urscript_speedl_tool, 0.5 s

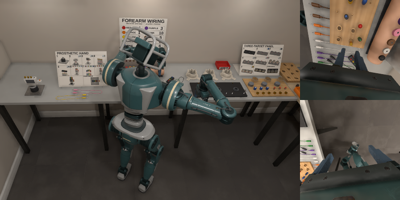R 424 1098 1110, 0 100 0, 30 0 -95, 110. L 157 1185 1533, 0 100 0, -5 0 100, 30. Base. Camera 2120, 4 71 71, 100 -6 0

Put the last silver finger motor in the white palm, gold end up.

speedl(in_tool([0.000, 0.000, 0.000, 0.00, 0.00, 0.00]), a=5) # right
rq_move(0) # right
speedl(in_tool([0.001, 0.005, 0.068, 0.00, 0.00, 0.00]), a=5) # left
rq_move(186) # left
set_base([0.000, 0.000, 0.000])
